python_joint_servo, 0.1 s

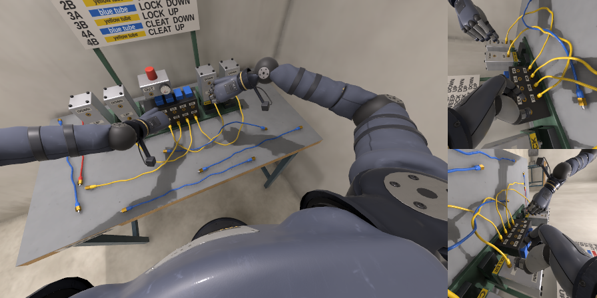R joints 64 54 -67 103 95 -42 -82, 593 -146 189, 69 16 -71, -23 97 -1, 13, tips 15 27 124, 15 66 125, 6 44 74, -10 40 66, -21 39 59. L joints 98 40 -124 115 12 -40 40, 577 106 132, 66 21 -72, -34 94 -4, 12, tips 15 -28 125, 15 -66 125, 7 -44 74, -10 -40 66, -21 -39 59. Torso joints 751. Base. Camera 115 -21 597, 50 -16 -85, -30 -95 0
right.servo_j([1.124, 0.942, -1.174, 1.791, 1.651, -0.730, -1.430])
right.gripper.move(0.013)
right.move_thumb(0.015, 0.027, 0.124)
right.move_index(0.015, 0.066, 0.125)
right.move_middle(0.006, 0.044, 0.074)
right.move_ring(-0.010, 0.040, 0.066)
right.move_little(-0.021, 0.039, 0.059)
left.servo_j([1.717, 0.697, -2.163, 2.009, 0.215, -0.693, 0.694])
left.gripper.move(0.012)
left.move_thumb(0.015, -0.028, 0.125)
left.move_index(0.015, -0.066, 0.125)
left.move_middle(0.007, -0.044, 0.074)
left.move_ring(-0.010, -0.040, 0.066)
left.move_little(-0.021, -0.039, 0.059)
torso.move(0.751)
base.move(0.000, 0.000, 0.000)

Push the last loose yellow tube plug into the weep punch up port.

right.servo_j([1.123, 0.942, -1.175, 1.791, 1.648, -0.728, -1.429])
right.move_middle(0.006, 0.044, 0.075)
left.servo_j([1.745, 0.799, -2.169, 2.116, 0.195, -0.771, 0.703])
left.move_thumb(0.015, -0.027, 0.125)
left.move_middle(0.007, -0.043, 0.074)
torso.move(0.752)
